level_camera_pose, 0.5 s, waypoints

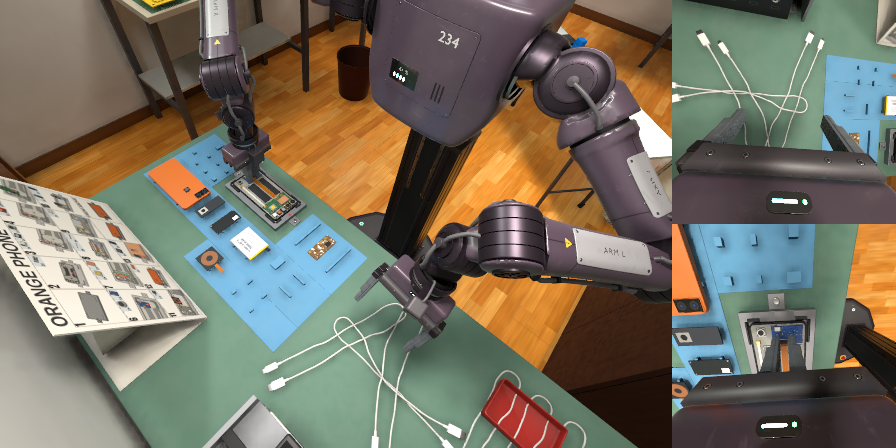R -182 687 604, 0 100 0, 65 1 76, 11. L 122 594 195, -38 91 -18, -70 -15 70, 110. Base. Camera 719, 5 83 55, 100 -6 0
R454672401500600500565501576011 L530648299462591482430485570110 B500500500

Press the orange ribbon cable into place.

R454672401500600500565500576026
